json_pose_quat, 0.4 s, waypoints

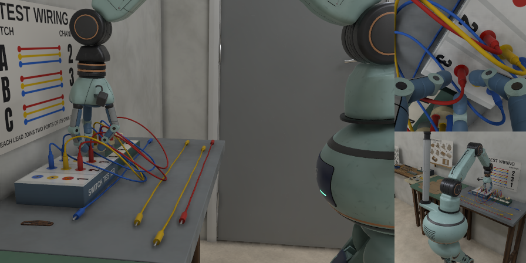R 573 52 85, 5 0 -100, 100 8 5, 24, tips 0 -20 146, 18 10 146, -18 10 146. Base. Camera 224 885 308, 13 -97 -22, -99 -14 0
{"arm": {"position": [0.573, 0.052, 0.085], "rotation": [0.018, 0.676, 0.736, 0.018], "gripper": 0.024, "thumb": [0.000, -0.020, 0.146], "index": [0.018, 0.010, 0.146], "middle": [-0.018, 0.010, 0.146]}, "base": [0.000, 0.000, 0.000]}

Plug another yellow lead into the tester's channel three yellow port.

{"arm": {"position": [0.564, 0.067, 0.168], "rotation": [0.015, 0.657, 0.754, 0.016], "gripper": 0.025, "thumb": [0.000, -0.021, 0.147], "index": [0.018, 0.010, 0.147], "middle": [-0.017, 0.010, 0.147]}}
